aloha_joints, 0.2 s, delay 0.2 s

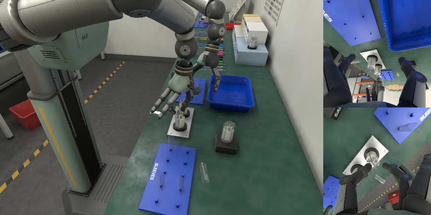R joints 106 10 -116 102 -70 15 -47, 457 -42 107, -8 -10 -99, -67 -73 12, 25, tips 0 -22 145, 23 102 130, 0 20 147, -23 102 130. L joints 96 42 -107 94 -65 22 -59, 529 165 107, -15 -34 -93, 92 -39 0, 105, tips 0 62 145, 23 -102 129, 0 -61 147, -23 -102 129. Torso joints 731. Base. Camera 560 -671 568, -21 79 -58, 97 24 -3
[1.673, 0.729, -1.873, 1.632, -1.137, 0.392, -1.023, 0.83, 0.000, 0.062, 0.145, 0.023, -0.102, 0.129, 0.000, -0.061, 0.147, -0.023, -0.102, 0.129, 1.856, 0.169, -2.026, 1.783, -1.216, 0.267, -0.826, 0.19, 0.000, -0.022, 0.145, 0.023, 0.102, 0.130, 0.000, 0.020, 0.147, -0.023, 0.102, 0.130, 0.731, 0.000, 0.000, 0.000]

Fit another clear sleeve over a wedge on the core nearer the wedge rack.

[1.671, 0.728, -1.874, 1.631, -1.135, 0.391, -1.023, 0.84, 0.000, 0.063, 0.145, 0.023, -0.102, 0.129, 0.000, -0.061, 0.147, -0.023, -0.102, 0.129, 1.877, 0.169, -2.032, 1.791, -1.208, 0.284, -0.820, 0.20, 0.000, -0.023, 0.145, 0.023, 0.102, 0.130, 0.000, 0.020, 0.147, -0.023, 0.102, 0.129, 0.733, 0.000, 0.000, 0.000]
